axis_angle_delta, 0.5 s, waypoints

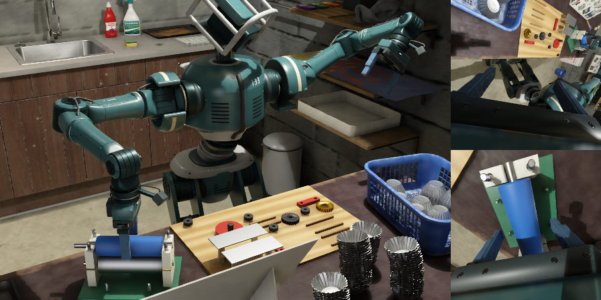R 459 -457 120, -1 -1 -100, 90 -44 0, 89. L 264 419 346, 10 -61 -79, -2 -79 61, 110. Base. Camera 1522 -715 851, -82 39 -42, 43 90 0

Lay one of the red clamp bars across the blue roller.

right position: 1.0 10.0 5.2; rotation: 0.00 -0.04 1.00 6.4
left position: 0.0 0.0 0.0
base: 0.0 0.0 0.0
